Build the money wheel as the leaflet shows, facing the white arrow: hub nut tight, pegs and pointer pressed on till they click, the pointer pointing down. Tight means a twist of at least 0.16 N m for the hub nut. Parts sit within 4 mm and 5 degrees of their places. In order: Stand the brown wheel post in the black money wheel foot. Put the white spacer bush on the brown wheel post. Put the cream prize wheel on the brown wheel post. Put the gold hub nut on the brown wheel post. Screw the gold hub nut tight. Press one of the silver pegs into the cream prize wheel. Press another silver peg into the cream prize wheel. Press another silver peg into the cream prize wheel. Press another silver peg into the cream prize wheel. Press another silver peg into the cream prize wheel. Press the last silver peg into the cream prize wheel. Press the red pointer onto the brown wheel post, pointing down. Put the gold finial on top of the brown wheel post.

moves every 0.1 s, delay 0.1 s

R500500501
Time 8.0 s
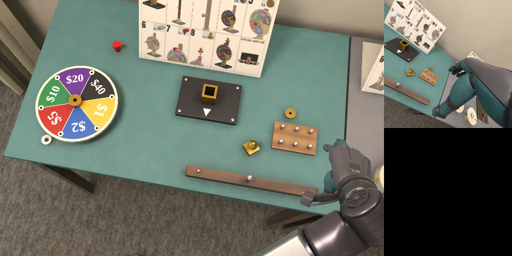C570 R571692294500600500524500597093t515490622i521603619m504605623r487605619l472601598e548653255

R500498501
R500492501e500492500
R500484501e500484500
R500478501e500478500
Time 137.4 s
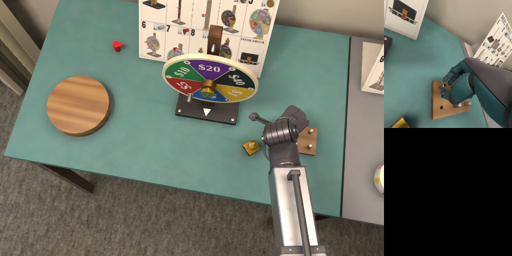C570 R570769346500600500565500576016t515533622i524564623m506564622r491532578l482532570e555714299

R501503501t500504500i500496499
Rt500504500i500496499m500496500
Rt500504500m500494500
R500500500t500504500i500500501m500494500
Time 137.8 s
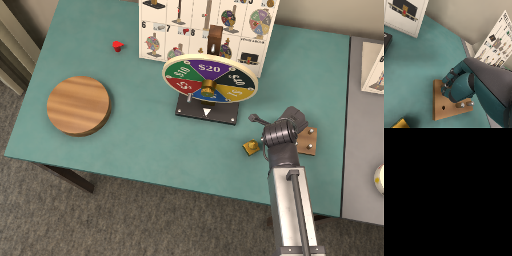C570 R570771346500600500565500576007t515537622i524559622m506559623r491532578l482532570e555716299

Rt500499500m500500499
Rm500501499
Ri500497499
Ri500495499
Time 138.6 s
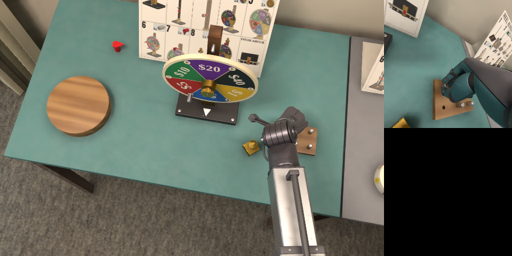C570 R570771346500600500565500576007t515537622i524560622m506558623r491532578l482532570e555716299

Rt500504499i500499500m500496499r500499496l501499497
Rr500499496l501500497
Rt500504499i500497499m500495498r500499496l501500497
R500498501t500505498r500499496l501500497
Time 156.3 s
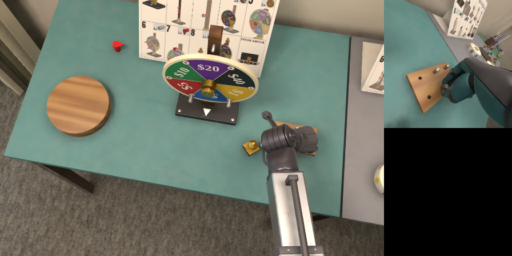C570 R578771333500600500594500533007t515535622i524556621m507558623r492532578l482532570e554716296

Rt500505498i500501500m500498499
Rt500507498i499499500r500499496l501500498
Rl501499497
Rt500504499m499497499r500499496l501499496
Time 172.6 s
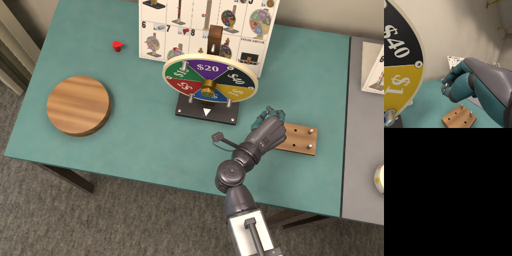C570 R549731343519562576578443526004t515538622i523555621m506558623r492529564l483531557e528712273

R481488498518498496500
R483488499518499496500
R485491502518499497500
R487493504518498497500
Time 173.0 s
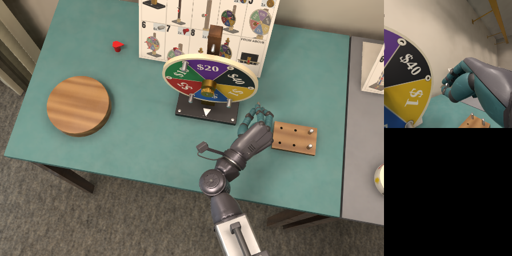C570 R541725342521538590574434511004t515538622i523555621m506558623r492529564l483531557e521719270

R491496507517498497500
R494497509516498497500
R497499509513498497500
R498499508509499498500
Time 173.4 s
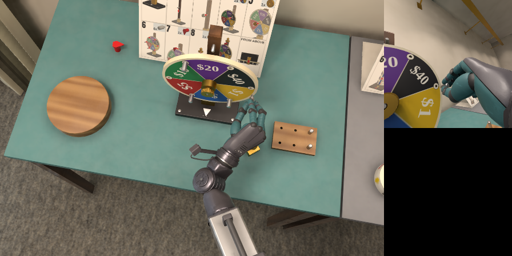C570 R537722345519514597571430496004t515538622i523555621m506558623r492529564l483531557e518728274

R499499505505499499500t499507498
R501500502
hold
hold
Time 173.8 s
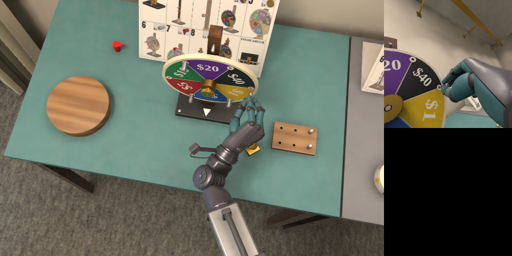C570 R536721347518507598570429492004t515538622i523555621m506558623r492529564l483531557e518731277

hold
R500499502500501500500
R500499503
R500500503500501500500
hold
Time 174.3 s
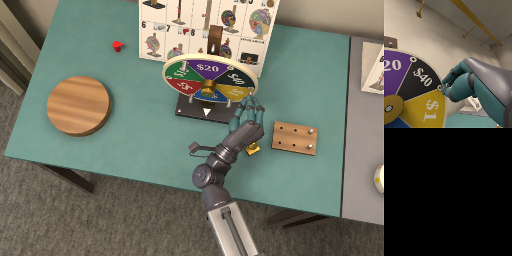C570 R536721347519507598570429491004t515538622i523555621m506558623r492529564l483531557e518731278

R501500502
hold
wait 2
R500500501
R500500502
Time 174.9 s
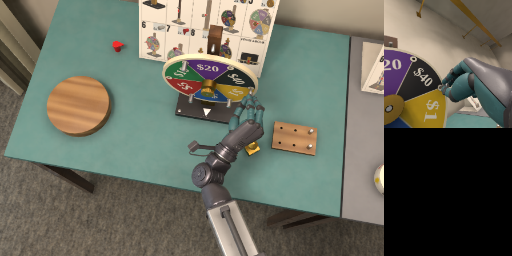C570 R536721348519507598570429491004t515538622i523555621m506558623r492529564l483531557e517731278

R500499503
R501500503
R501500504t499507497i500499500m500494497
R502500505
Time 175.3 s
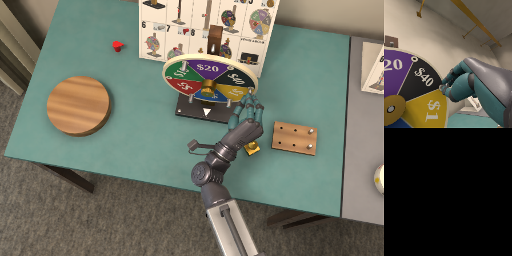C570 R536721349520507598570429491004t515538622i523555621m506558623r492529564l483531557e517731279

R503500505
R502500503t499505498m500495498
Rt499504499i499500500l501500502
Rm500496498r499501500
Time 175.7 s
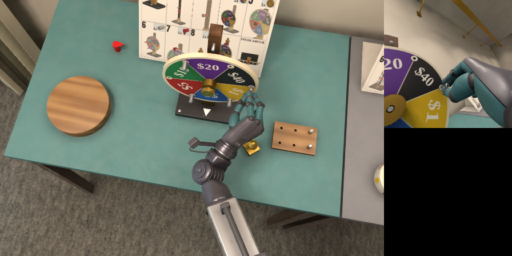C570 R536720350519507598570429491004t514538622i524555621m506558622r492529564l483531557e517731280

Rr499501501l501500503
Rt500509496i500498499m500494497
Rt500511495i500496499m499493497r500500498l501500500
R501500502
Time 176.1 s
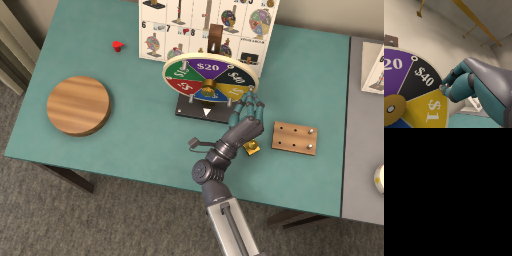C570 R536720350519507598570429491004t514538622i523555621m506558622r492530566l483531559e517731280

R501500504l501500499
R502500506499499500500t500510497
R503501507499498500500i499498499m500492497
R503501507t500510496r499500498l501501500
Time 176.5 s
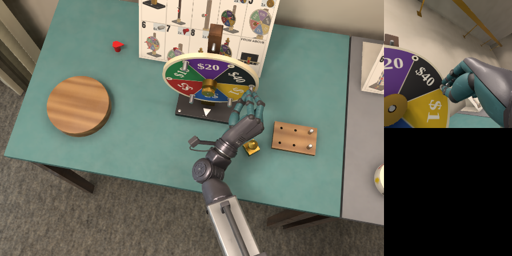C570 R536720351519507598570429492002t514539621i523554621m505558622r492529565l483530558e518731281

R502500507t501512495i499497499m500491496
R502500508t501514494i499496499
R502501508t501515494m500490495
R502501507m500490496
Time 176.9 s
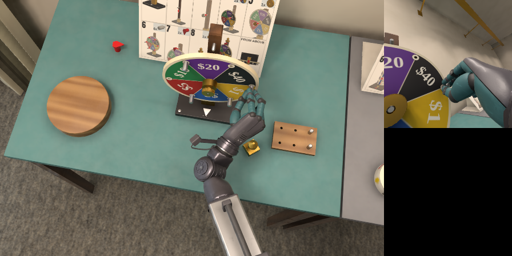C570 R537720352518507598570429493002t515539621i523554621m505558622r492529564l483531557e519731282

hold
hold
R500502501504499500500
R499503498507499500500
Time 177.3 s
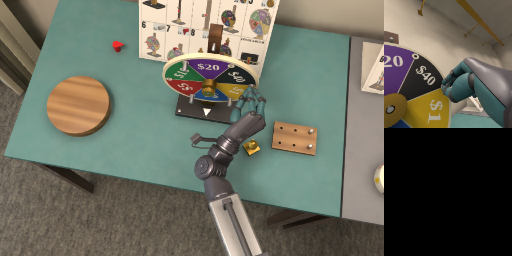C570 R537720353518507598570429492001t515539621i523553621m505558622r492529564l483531557e519732283

hold
R500501500501499500500t500510496m500492496r500500499l501500500
R500500500t500503499i500499500m500497499l501500500
R500499500t500499500i500501500m500501500r499500500l500500501
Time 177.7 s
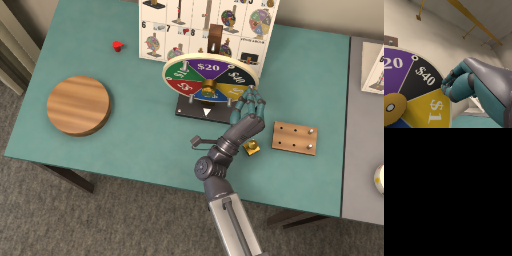C570 R537721352517501599570429489002t515539621i523553621m505558623r492529564l483531557e519734283

Rr499500500l500500501
R501500500t500499500m500501500r499500500l501500500
Ri500501501r501500500l501500500
Rt500497500i500503501m500502500
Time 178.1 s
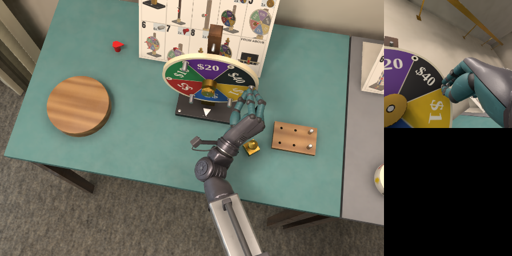C570 R537721352516501599570429489005t514537621i523554621m505561623r492529564l482531557e519734283

Rt500493500i500510502m500507500r500500503l500500504
Rt500492500i500514501m501510499l500500505
Ri500509501m501506500r499501509l500501509
Rm501500500l500501506
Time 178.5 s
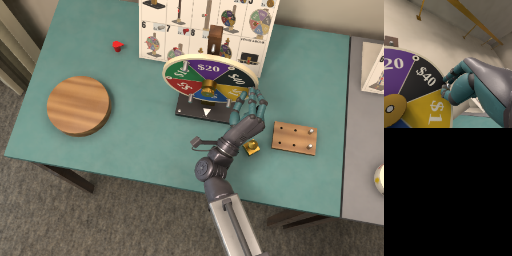C570 R537721352516501599570429489022t514531621i523566623m506569623r492529568l482531561e519734283

R500500497r499501507l500501503
R498499487t501499501r500501503l500501502
R498498479497501501500r500501503l500501505
R502499479491503503500
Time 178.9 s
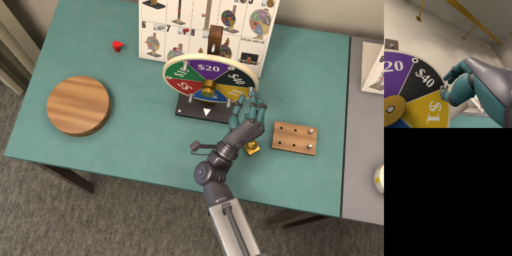C570 R536721348517502599570429490024t515528622i523567623m506567623r491531576l482532566e519733280

R507501484486504504500
R511505489484504505500
R515507492483504505500
R519509494483504505500
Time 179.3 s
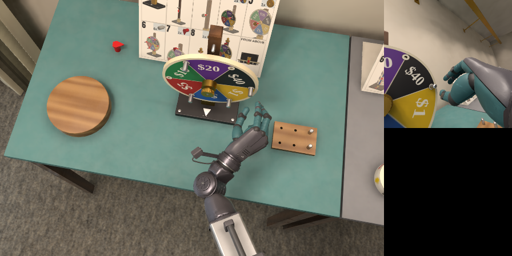C570 R539723341521524595574433500024t515528622i523568623m506567623r491531578l482532570e519726270

R522511495483503506500
R524512495483503506500
R525513496483504505500
R526514498483504505500
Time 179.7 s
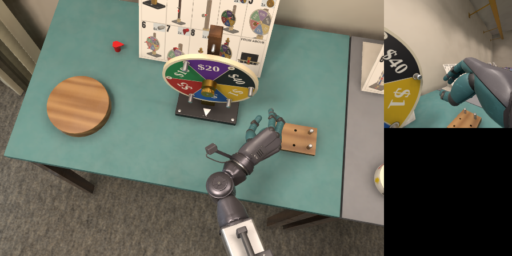C570 R549729338523549584580441513024t515528622i523568623m506567623r491531578l482532570e524718267

R527516499483503506500
R527516498483503506500
R527516496483504506500
R528517496483504506500
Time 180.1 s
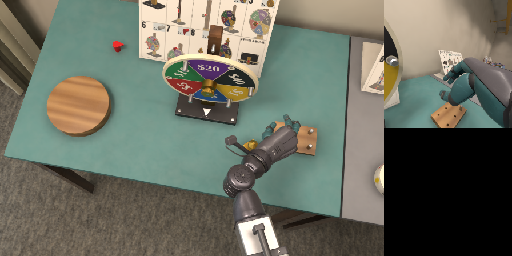C570 R561736336522570568585452522024t515528622i523568623m506567623r491531578l482532570e533712269

R529517496483503506500
R529516495483503506500
R528515495482503506500
R527515497483502506500
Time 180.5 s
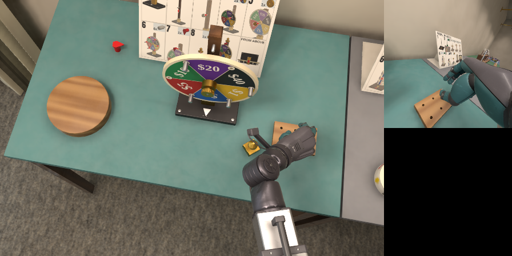C570 R573744333517587546590467529024t515528622i523568623m506567623r491531578l482532570e543708274

R527517498483502506500
R525518499483502506500
R523519500483502507500
R520519500484501507500
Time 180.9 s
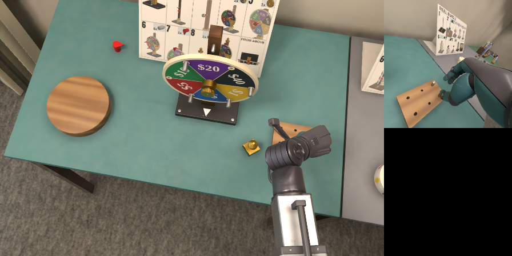C570 R584753331509597522593484533024t515528622i523568623m506567623r491531578l482532570e554706282

R516518500486501506500
R511515500489501505500
R507512500492500503500
R504506500496500501500
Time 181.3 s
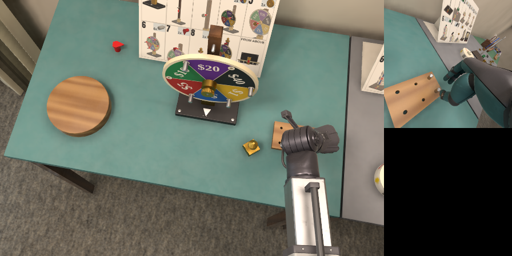C570 R590760331501600503594498533024t515528622i523568623m506567623r491531578l482532570e563707292

R501501500
hold
hold
hold
R499512500t500503500i501497500m500498500
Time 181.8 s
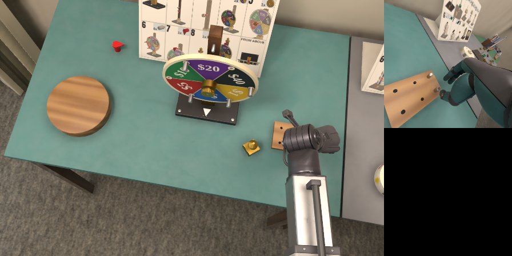C570 R590761330501600501594499533024t515528622i523568623m506567623r491531578l482532570e564708293

R499522500499500501500t500506500i501494500m500495500
R499523501i500494499m500495500
R500520501t500505500i500494499m500495500
R500512501t500505499m500495500
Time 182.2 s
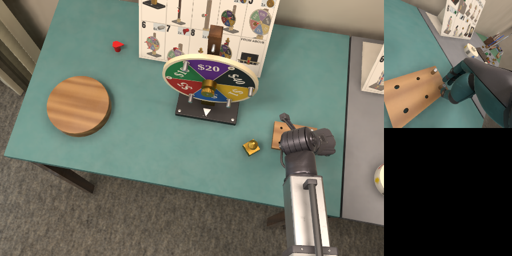C570 R590769330500600500594500533013t515534622i524561623m506562623r491531578l482532570e564714294

Rt500504500m500495500
Rt500504500m500495500
Rt500499500i500498500m500499500
hold
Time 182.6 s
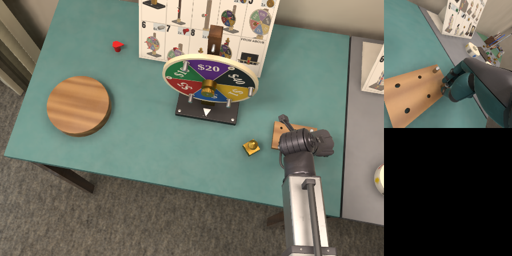C570 R590771330500600500594500533007t515537623i524559622m507558624r491531578l482532570e564716294

Ri500497499
Ri500495499
Ri500498500
Rt500506498i499500500m500497499r500500499
